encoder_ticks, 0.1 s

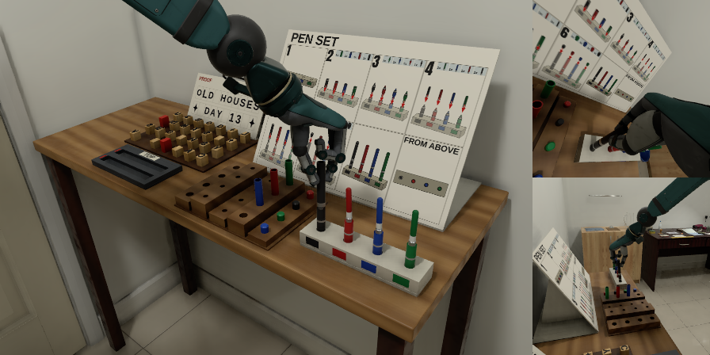R joints 18 37 95 11 -11, 666 -191 921, -3 -12 -99, 99 -16 -1, 1, tips 15 35 125, 16 57 125, 7 44 64. Torso joints 605. Camera 322 -692 1257, 39 78 -48, 88 -48 -7
2256,2467,3127,2175,1918,1,15,35,125,16,57,125,7,44,64,605

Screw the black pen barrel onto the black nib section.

2253,2499,3055,2266,1895,0,17,49,120,18,45,121,7,45,63,605
